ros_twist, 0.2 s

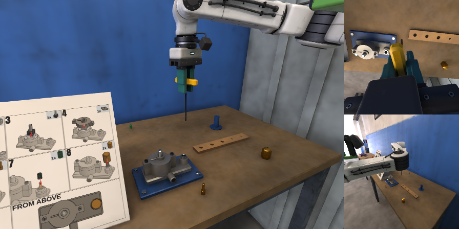R 854 155 240, -1 0 -100, 39 -92 -1, 20. Base. Camera 356 364 364, 88 -29 -37, -31 -95 -2

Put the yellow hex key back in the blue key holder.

twist: {linear: {x: 0.075, y: -0.115, z: -0.001}, angular: {x: 0.01, y: -0.03, z: 0.73}}
gripper: {position: 0.000}
cmd_vel: {linear: {x: 0.000, y: 0.000}, angular: {z: 0.00}}
